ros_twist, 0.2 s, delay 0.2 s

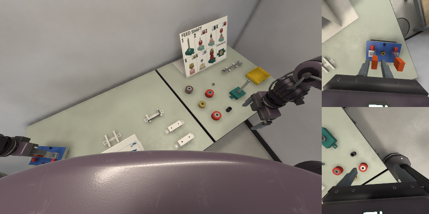R 359 -421 193, 0 0 -100, -100 0 0, 110. L 216 550 134, 2 0 -100, 6 100 0, 33. Base. Camera 118 0 723, 48 -1 -88, -1 -100 0

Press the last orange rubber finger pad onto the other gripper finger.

right_twist: {linear: {x: 0.000, y: 0.000, z: 0.000}, angular: {x: 0.00, y: 0.00, z: 0.00}}
right_gripper: {position: 0.110}
left_twist: {linear: {x: 0.001, y: -0.008, z: 0.081}, angular: {x: 0.00, y: 0.00, z: 0.00}}
left_gripper: {position: 0.073}
cmd_vel: {linear: {x: 0.000, y: 0.000}, angular: {z: 0.00}}
